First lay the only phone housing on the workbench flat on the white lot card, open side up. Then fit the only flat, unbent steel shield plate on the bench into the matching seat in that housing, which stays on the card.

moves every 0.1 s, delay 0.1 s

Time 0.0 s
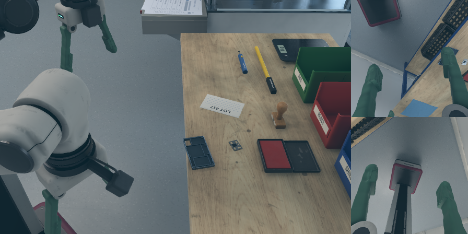C541 R468616323500600500431500428100e409576324 L456597405500600500569500572100e450528463

hold
R500502500 L500502500
R500509500e500509500 L500509500e500509500
R500517500e500518500 L500517500e500518500
R500523500e500524500 L500523500e500522500
R500526500e500526500 L500526499e501521499
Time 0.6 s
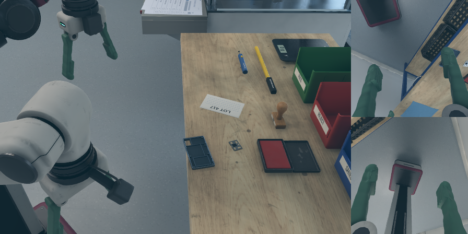C541 R468621323500600500431500428100e409580324 L456602405500600500569500572100e450532463

R500525500e500524500 L500524500e501521499
R500521500e500521500 L500521500e500520500
R499519500e500520500 L499519500e500520500
R499517500e500518500 L499517500e499520501
R500511500e500512500 L500511500e498519502
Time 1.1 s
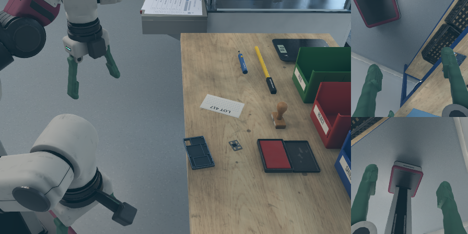C541 R468634323500600500431500428100e409593324 L456615405500600500569500572100e451544462

L500504500
hold
hold
hold
hold
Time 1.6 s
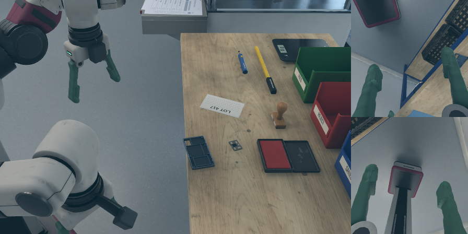C541 R468636323500600500431500428100e409596324 L456617405500600500569500572100e450548463

hold
L503500499499497500500
L509499497497492499500
L517499494495486498500
L524499492493479499500
L530499491491473499500
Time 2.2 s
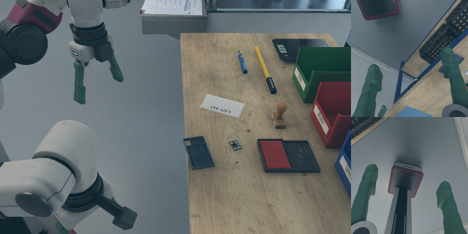C541 R468636323500600500431500428100e409596324 L460616403501600496560503580100e452551464

L536500491489467500500
L541502493487462502500
L545504495487457504500
L548508497487453507500
L548513499487451509500e516543504
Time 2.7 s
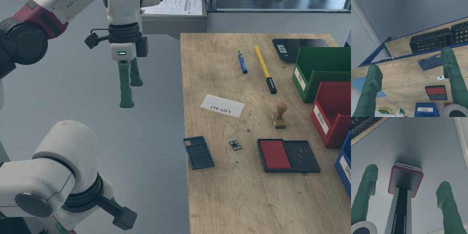C541 R468636323500600500431500428100e409596324 L481617399507597477498523597100e460567469

L546519502488449511500e516550503
L543525504489449514500
L538529506490452516500
L532532507492455516500
L525533507494459516500
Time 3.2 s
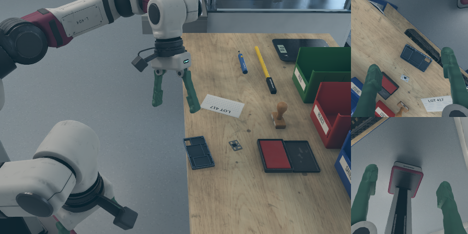C541 R468636323500600500431500428100e409596324 L505629401511593464417528548100e468591470

L519532506496464515500
L514529505497470513500
L509524504498477510500
L505517503499484507500
L502509502500491504500
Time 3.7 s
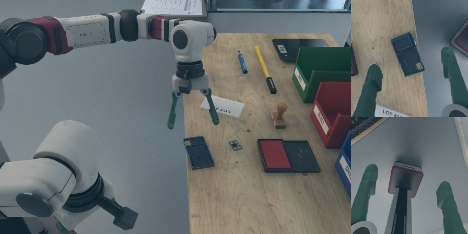C541 R468636323500600500431500428100e409596324 L515645404508593463401503486100e470606467

L500503500500497501500
hold
hold
hold
L503513496500500500490
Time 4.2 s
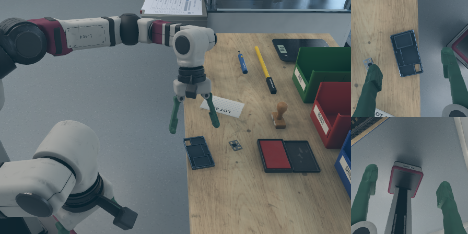C541 R468636323500600500431500428100e409596324 L515648405508593463402500478100e470608466

L507528492
L508534490
L508533491
L505524494
L502513498
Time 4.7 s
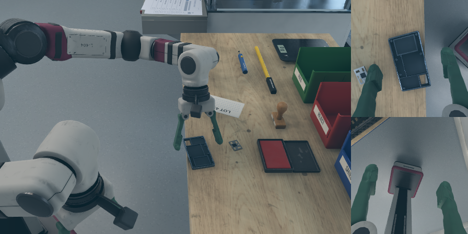C541 R468636323500600500431500428100e409596324 L519661401507593463402499479097e470620460

L500506500
L499504500
hold
hold
L500500500
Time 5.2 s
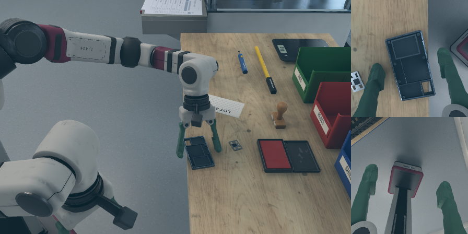C541 R468636323500600500431500428100e409596324 L519666400508593463402500478090e470622459

hold
L500500500500500500460
L500500500500500500460
L500500500500500500460
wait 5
L500499500500500500462
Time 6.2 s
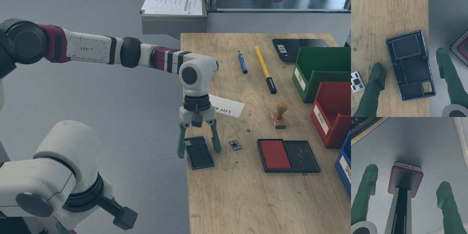C541 R468636323500600500431500428100e409596324 L519666400508593463402500478083e470622459

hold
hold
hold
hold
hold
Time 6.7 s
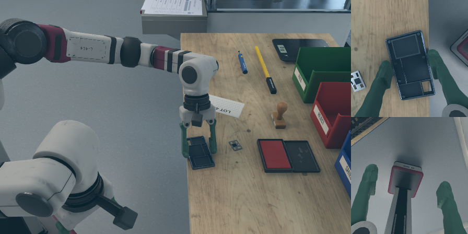C541 R468636323500600500431500428100e409596324 L519665401508593463402500478060e470622459

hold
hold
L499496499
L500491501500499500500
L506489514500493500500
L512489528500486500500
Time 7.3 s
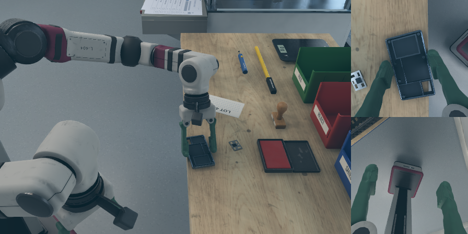C541 R468636323500600500431500428100e409596324 L519664401508593463403500478060e470621459

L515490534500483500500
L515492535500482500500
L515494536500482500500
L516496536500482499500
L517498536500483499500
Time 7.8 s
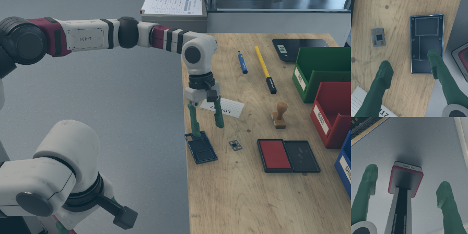C541 R468636323500600500431500428100e409596324 L527659418519593467414499449061e467611469

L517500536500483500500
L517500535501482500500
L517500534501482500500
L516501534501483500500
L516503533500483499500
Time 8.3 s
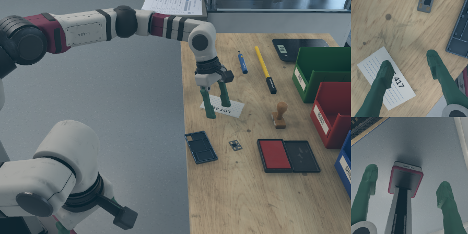C541 R468636323500600500431500428100e409596324 L536658438528593475436499424055e465606472

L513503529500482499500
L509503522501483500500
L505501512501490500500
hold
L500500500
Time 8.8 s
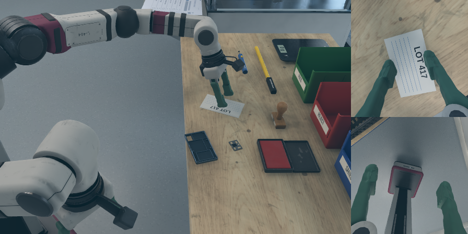C541 R468636323500600500431500428100e409596324 L542660452534593484460499408048e465606472

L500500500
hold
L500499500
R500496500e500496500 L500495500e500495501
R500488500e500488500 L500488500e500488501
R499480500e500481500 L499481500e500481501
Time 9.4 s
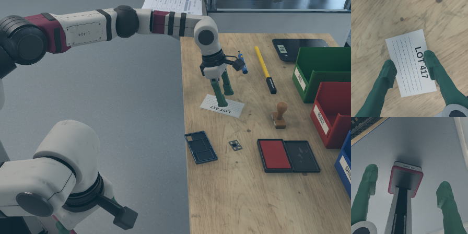C541 R468635323500600500431500428100e409595324 L543659452534593485460500408048e465605472

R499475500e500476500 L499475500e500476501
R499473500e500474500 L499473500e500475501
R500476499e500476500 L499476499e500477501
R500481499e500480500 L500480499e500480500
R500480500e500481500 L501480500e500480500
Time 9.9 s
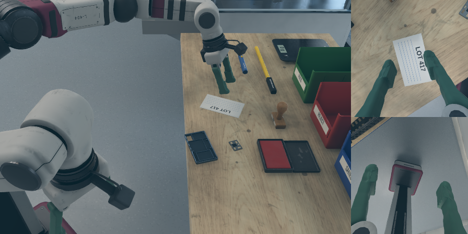C541 R468622323500600500431500428100e409582324 L542646452534593485460500408048e465593472

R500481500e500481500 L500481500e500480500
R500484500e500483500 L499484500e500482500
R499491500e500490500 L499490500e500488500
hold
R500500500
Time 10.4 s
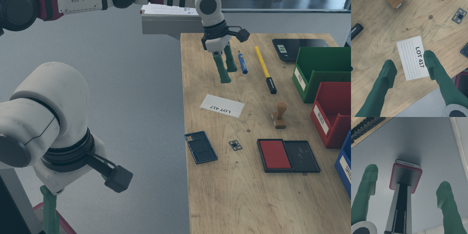C541 R468613323500600500431500428100e409573324 L542637452534593485460500408048e465583472

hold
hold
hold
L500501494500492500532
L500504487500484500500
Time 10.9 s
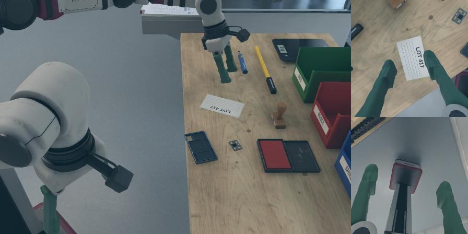C541 R468614323500600500431500428100e409573324 L542637452534593485460500408048e465583472

L500505485500481500500
L500505486500481500500
L499504486500482500500
L497504486500482500500
L497504486500481500500
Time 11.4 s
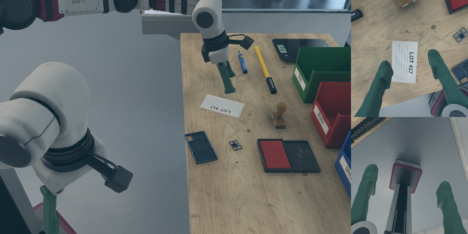C541 R468614323500600500431500428100e409573324 L543640444537593497492500400066e467586469

L498505486500481500500
L497505485500482500500
L496505484500482500500
L495505485500482500500
L495505485500482500500
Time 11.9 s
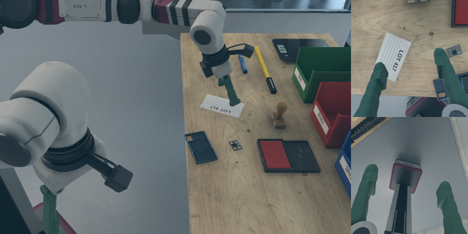C541 R468614323500600500431500428100e409573324 L541643437536593510527500404080e470592463

L495505485500482500500
L494505485500481500500
L493505486500481501500
L493505487500482501500
L492505487500482500500
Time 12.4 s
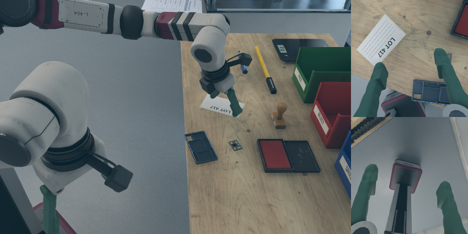C541 R468614323500600500431500428100e409573324 L538646428530593522559500419080e474598453

L492505487500482500500
L492504487501482500500
L492504487501482500500
L491504487500482500500
L490505487500482500500
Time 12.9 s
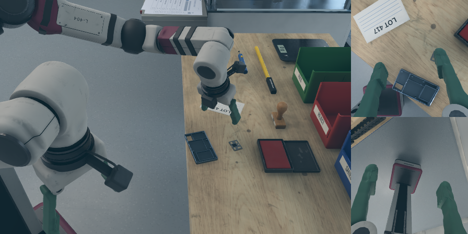C541 R468614323500600500431500428100e409573324 L534649421521593531583500445080e476602442

L490506488500482500500
L490506489500482500500
L490506490500482500500
L490506489500482500500
L489507489500482500500
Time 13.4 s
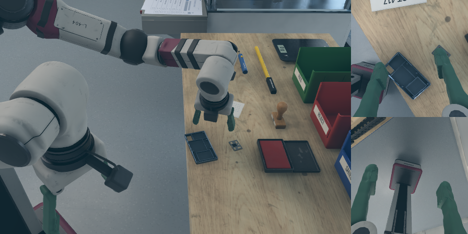C541 R468614323500600500431500428100e409573324 L529652415509593537597500477080e477604433

L488507491500482500500
L488508491500482500500
L489509491500482500500
L490508492500482500500
L492505494500483500500
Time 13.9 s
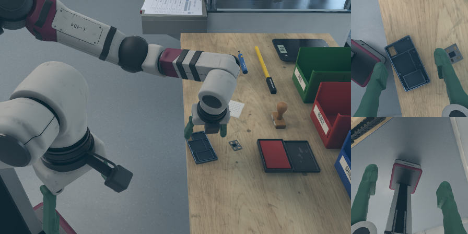C541 R468614323500600500431500428100e409573324 L522656409496593538599500512080e477605426

L496503497500490500500
L499501499499497500500
hold
L500500500500500500500
L499500500
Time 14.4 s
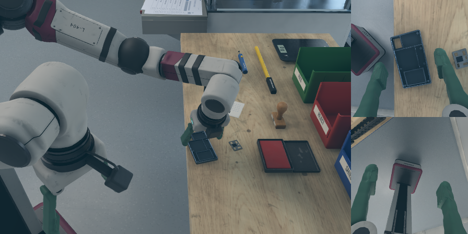C541 R468614323500600500431500428100e409573324 L520658408490593536596500528080e477605424

L499501500500500500492
L500509503
L500517505
L500516504
L500512502
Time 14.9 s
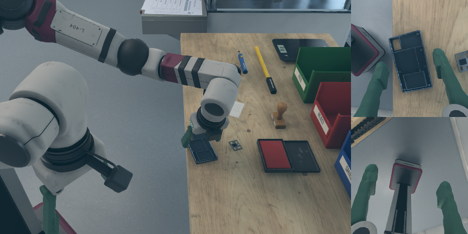C541 R468614323500600500431500428100e409573324 L520662409490593536596500528073e477606423

L500508501
L501504500
L500502500
hold
hold
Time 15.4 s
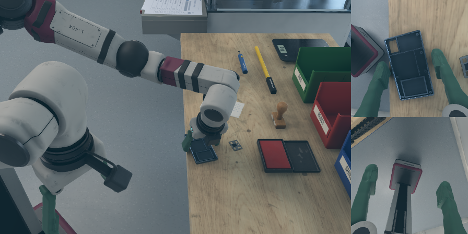C541 R467613323500600500431500428100e409573324 L520666409490593536596500528072e476606423

L500501500500500500476
hold
hold
hold
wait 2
L501502501
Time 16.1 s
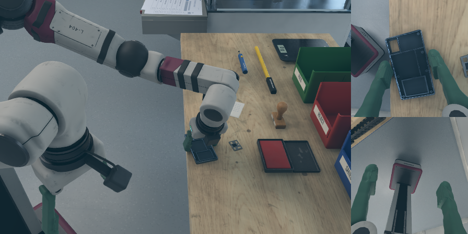C541 R467613323500600500431500428100e409573324 L520665409490593536596500528061e476606423

hold
hold
hold
L501497501
L501493501500501500500
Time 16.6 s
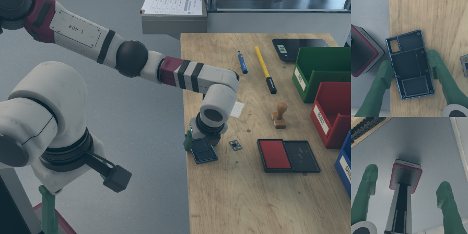C541 R467613323500600500431500428100e409573324 L520665409490593536596500528060e476606423

L502492505500508500500
L504492510500515500500
L505492512500518500500
L506494512500518500500
L506496513500518500500
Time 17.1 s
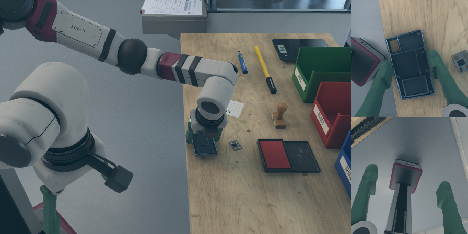C541 R468613323500600500431500428100e409573324 L522662413497593537600500509060e476608429

L507496512500518500500
L507497512500518500500
L507498513500518500500
L506497514500518500500
L506497514500518500500
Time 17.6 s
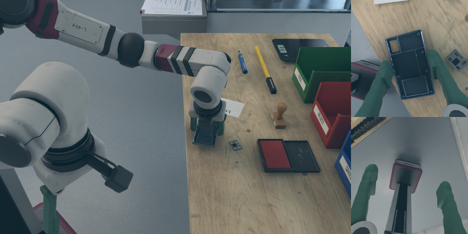C541 R468614323500600500431500428100e409573324 L526660420510593536597500474060e474608438

L507498513500518500500
L507499513500518500500
L507499513500518500500
L507498512500518500500
L507498512500518500500
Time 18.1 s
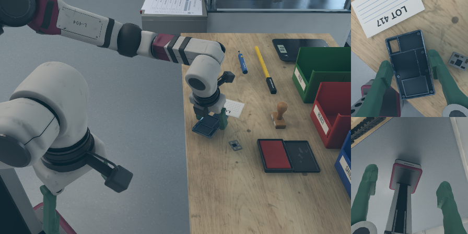C541 R468614323500600500431500428100e409573324 L530659427521593531582500442060e471607448

L507499512500518499500
L506499512500518499500
L505499512500518500500
L506499513499518500500
L506499513499518500500
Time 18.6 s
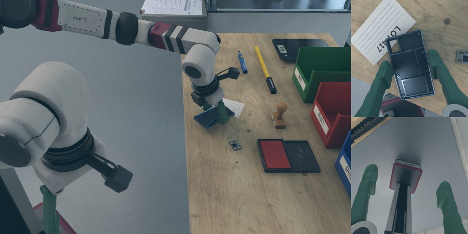C541 R468614323500600500431500428100e409573324 L533658434531593522557500418060e469603458

L506499513500518500500
L506500513500518500500
L506500513500518500500
L506500512500518500500
L506500512500519499500
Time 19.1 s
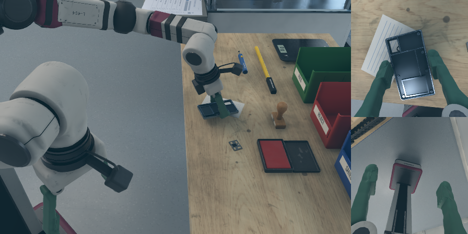C541 R468614323500600500431500428100e409573324 L537658441536593510526500403060e466598466

L506500513500519499500
L505500512500518500500
L505501512500518500500
L505501512500518500500
L505501511500518500500
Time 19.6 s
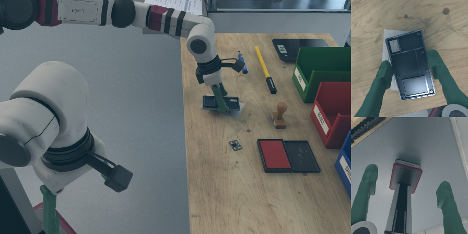C541 R468614323500600500431500428100e409573324 L540659448537593496490500400060e464596469

L504501509500519499500
L504502507500517499500
L502501504501510500500
L500501501501504500500
hold
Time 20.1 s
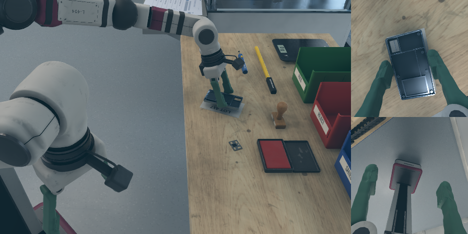C541 R468614323500600500431500428100e409573324 L542659453535593485462499408060e465597467

hold
L499505500
L499511501
L500511500
L501508499
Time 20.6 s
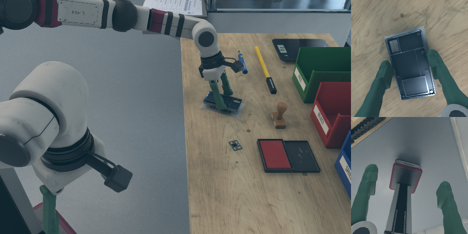C541 R468613323500600500431500428100e409573324 L542662453534593485461500408060e465599466

L500505499
L499502500500500500514
L499500500500500500511
L500500500
L500500500
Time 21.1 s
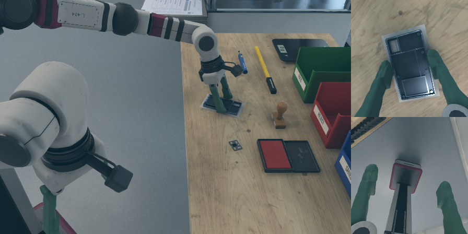C541 R468614323500600500431500428100e409573324 L542665452534593485461500408060e465600465

hold
hold
hold
hold
L499485499
L499473499
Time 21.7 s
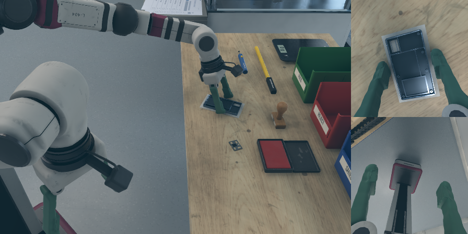C541 R468614323500600500431500428100e409573324 L542665452534593485461500408071e465600465

L498480499
hold
L500500500
hold
L500500500
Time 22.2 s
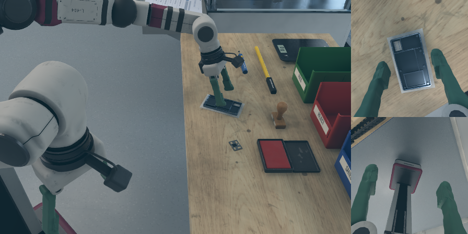C541 R468613323500600500431500428100e409573324 L542657452535593485461500408071e465596468

R500501500 L500499500
R499504500e500504500 Le500501502
R499507500e500508500 Le500503503
R500511500e500511500 L500499500e500504504
R500513500e500513500 Le500504505
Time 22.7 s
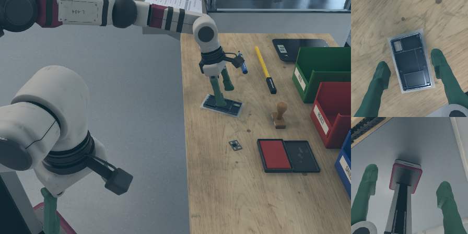C541 R468615323500600500431500428100e409575324 L542657452534593485461500408071e465597469

R500515500e500516500 L500499500e500505505
R500517500e500517500 Le500506505
R500518500e500518500 Le500506504
R499519500e500520500 Le500506504
R500521500e500521500 Le500506504
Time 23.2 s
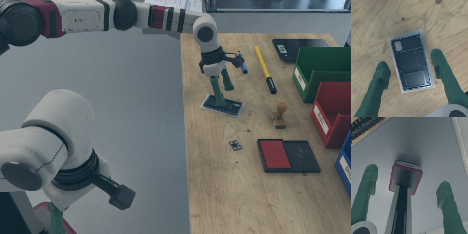C541 R468624323500600500431500428100e409584324 L542657452535593485461500408071e465600471

R500521500e500521500 Le500507503
R500520500e500520500 Le500507503
R500519499e500520500 Le500507502
R499517499e500518500 Le500506502
R499515500e500516500 Le500505501
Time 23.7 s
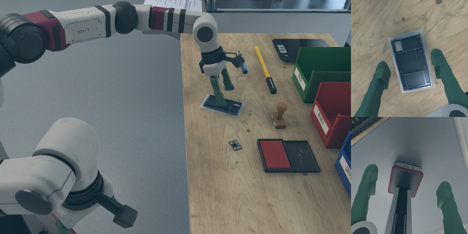C541 R468636323500600500431500428100e409595324 L542657452534593485461500408071e465603473

R500514500e500514500 L500500500e500505501
R500512500e500512500 Le500505500
R500509500 L500501500
R500505500e500506500 Le500502500
hold
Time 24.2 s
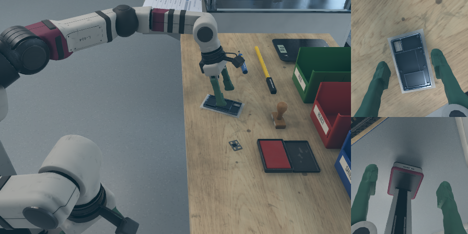C541 R468643323500600500431500428100e409602324 L542657452534593485461500408071e465606473

hold
hold
hold
L502498481499508498460
L504496463498515496460
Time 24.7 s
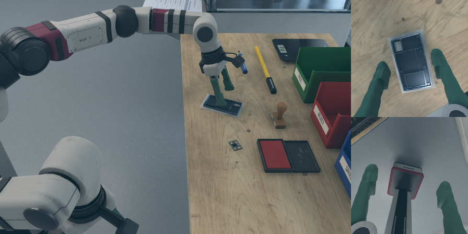C541 R468643323500600500431500428100e409603324 L542657452534593485461500408071e465606473

L505497456498518496460
L505498457498518497500
L505500458497518497500
L505501460496518496500
L505502460496518496461
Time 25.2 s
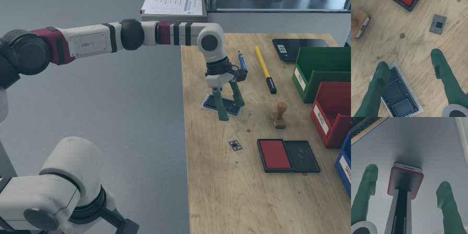C541 R468643323500600500431500428100e409603324 L545656430533590471434500425069e471613465

L505503459496517497500
L505505458496517497500
L504507458496518497500
L503508465496518498500
L502507474496516498500
